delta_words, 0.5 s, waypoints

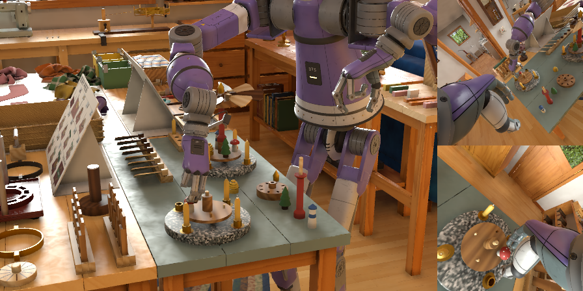R -78 599 1419, -28 94 22, 16 27 -95, 47, tips 14 16 125, 23 77 126, 7 78 125, -10 41 64. L 311 373 1360, 0 100 0, 100 0 5, 44, tips 15 -17 124, 23 -76 125, 6 -76 126, -10 -40 66. Base. Camera 701, -1 32 95, 100 2 0

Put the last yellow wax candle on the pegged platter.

R left 39 up 60 away 93 tipnear 2 cw 13 tipright 1 close 1t500500499i500500500m500500500r500500502 L right 0 tipaway 0 open 1t500500500i500500500r500500499
